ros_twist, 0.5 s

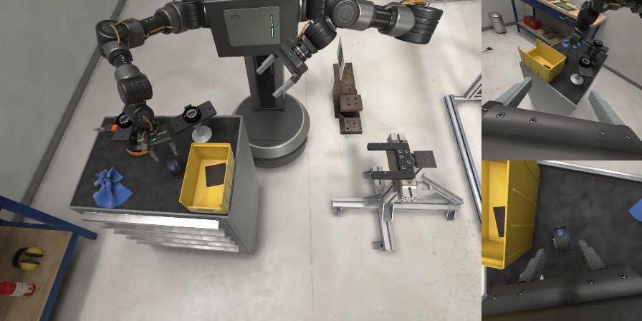R 652 -302 905, 20 9 -98, 40 -92 0, 64. L 464 85 1079, 43 -75 -50, -87 -50 0, 110. Camera 1118 170 1772, -45 -18 -87, -11 98 -15

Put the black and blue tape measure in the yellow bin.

right_twist: {linear: {x: 0.002, y: 0.000, z: -0.025}, angular: {x: 0.00, y: 0.00, z: 0.00}}
right_gripper: {position: 0.064}
left_twist: {linear: {x: 0.000, y: 0.000, z: 0.000}, angular: {x: 0.00, y: 0.00, z: 0.00}}
left_gripper: {position: 0.110}
